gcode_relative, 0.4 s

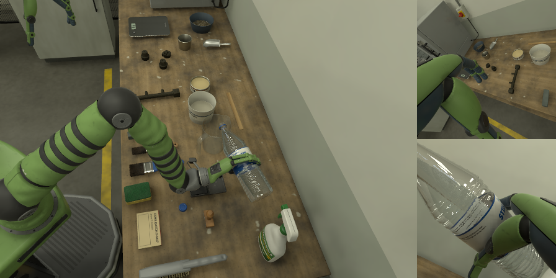R 594 -703 141, 61 -66 -43, 33 -28 90, 93, tips 16 -11 142, 23 97 142, 7 97 145. L 439 -47 500, 0 0 -100, -100 0 0, 118, tips 15 27 141, 23 -110 144, 6 -110 144. Camera 88 -789 1002, 51 26 -82, 56 -83 8

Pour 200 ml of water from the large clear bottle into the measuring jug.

T1 G91 G1 X-0.3 Y1.8 Z6.8 A-2.0 B1.1 C0.0 S78.0
